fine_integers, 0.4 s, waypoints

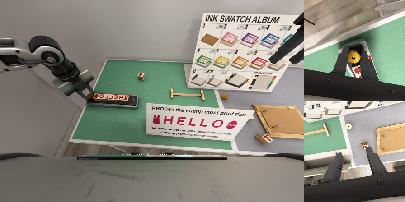R 355 -372 241, 0 0 -100, -3 -100 0, 47. L 364 282 46, 0 0 -100, 78 -63 0, 25. Base. Head 0 59. Camera 108 0 419, 52 0 -86, 0 -100 0
35461,-37186,24111,-31378,413,20,4730,36387,28165,4560,-28343,-13469,-64,2452,0,0,0,13,10287

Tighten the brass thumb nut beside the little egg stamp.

35457,-37214,24092,-31374,417,19,4730,36382,28141,4560,-28621,-12965,106,3824,-20,-1,-1,12,10285
